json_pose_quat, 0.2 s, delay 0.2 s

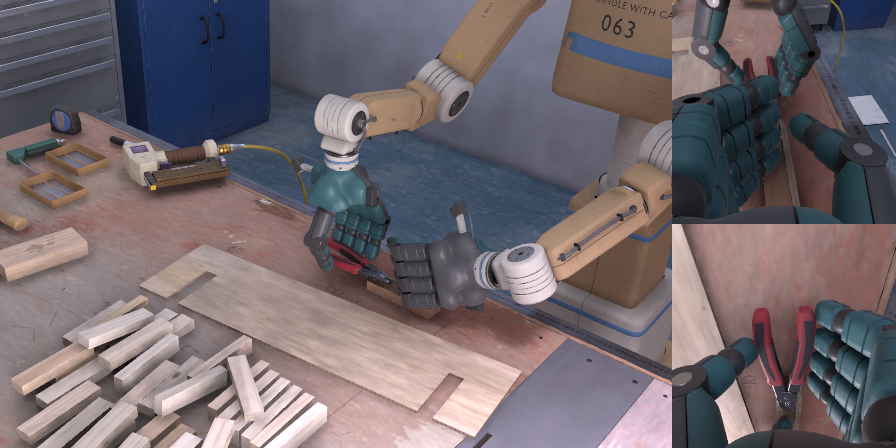R 541 -326 51, -1 2 -100, -100 0 1, 55, tips 0 -41 180, 43 40 183, 14 40 183, -14 40 183, -43 40 183. L 521 -182 76, -13 -91 -39, -99 14 0, 9, tips 0 19 181, 43 -16 184, 14 -16 184, -14 -16 184, -43 -16 184. Camera 1590 528 886, -67 -55 -50, -65 76 3
{"right": {"position": [0.541, -0.326, 0.051], "rotation": [0.002, -0.707, 0.707, 0.011], "gripper": 0.055, "thumb": [0.000, -0.041, 0.180], "index": [0.043, 0.040, 0.183], "middle": [0.014, 0.040, 0.183], "ring": [-0.014, 0.040, 0.183], "little": [-0.043, 0.040, 0.183]}, "left": {"position": [0.521, -0.182, 0.076], "rotation": [0.418, 0.545, -0.629, 0.363], "gripper": 0.009, "thumb": [0.000, 0.019, 0.181], "index": [0.043, -0.016, 0.184], "middle": [0.014, -0.016, 0.184], "ring": [-0.014, -0.016, 0.184], "little": [-0.043, -0.016, 0.184]}}

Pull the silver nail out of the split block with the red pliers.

{"right": {"position": [0.541, -0.320, 0.080], "rotation": [0.007, -0.709, 0.705, 0.011], "gripper": 0.041, "thumb": [0.000, -0.018, 0.174], "index": [0.043, 0.030, 0.181], "middle": [0.014, 0.029, 0.181], "ring": [-0.014, 0.029, 0.181], "little": [-0.043, 0.030, 0.181]}, "left": {"position": [0.520, -0.181, 0.065], "rotation": [0.418, 0.548, -0.629, 0.360], "gripper": 0.015, "thumb": [0.000, 0.018, 0.180], "index": [0.043, -0.015, 0.184], "middle": [0.014, -0.015, 0.184], "ring": [-0.014, -0.015, 0.184], "little": [-0.043, -0.038, 0.190]}}
